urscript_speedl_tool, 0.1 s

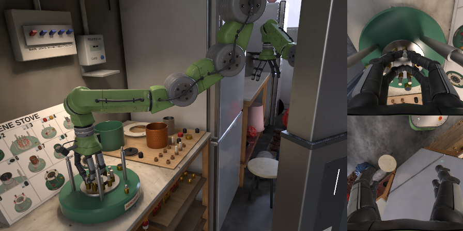R 500 272 1383, 0 100 0, -91 0 -41, 126, tips 18 -74 147, 18 74 147, -18 74 147, -18 -74 147. L -288 446 715, -1 100 -1, -80 0 60, 3, tips 18 8 146, 18 -10 146, -18 -5 145, -18 5 145. Base. Camera 542, -1 33 95, 100 4 0

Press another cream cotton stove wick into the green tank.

speedl(in_tool([0.001, 0.004, -0.002, 0.00, 0.00, 0.00]), a=5) # right
rq_move(0) # right
set_thumb([0.000, 0.000, 0.000]) # right
set_index([0.000, 0.000, 0.000]) # right
set_middle([0.000, 0.000, 0.000]) # right
set_ring([0.000, 0.000, 0.000]) # right
speedl(in_tool([0.004, 0.001, -0.022, 0.00, 0.00, 0.00]), a=5) # left
rq_move(255) # left
set_thumb([0.000, 0.000, 0.000]) # left
set_index([0.000, 0.000, 0.000]) # left
set_middle([0.000, 0.000, 0.000]) # left
set_ring([0.000, 0.000, 0.000]) # left
set_base([0.000, 0.000, 0.00])
